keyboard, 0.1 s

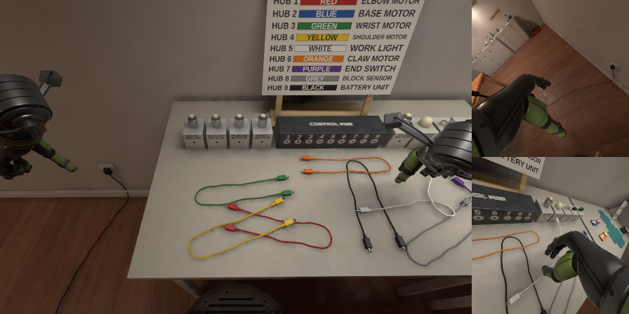R 405 446 297, -1 100 1, 74 0 67, 22, tips 15 28 124, 24 65 125, 6 66 125, -10 40 66, -21 39 59. L -426 403 286, 0 100 3, 100 0 -1, 96, tips 15 12 123, 23 -106 124, 6 -106 125, -10 -40 66, -21 -39 60. Base. Head 0 52. Camera 551, 0 79 62, 100 0 0

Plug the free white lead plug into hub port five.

R> a8 f3 s8 q8 x1
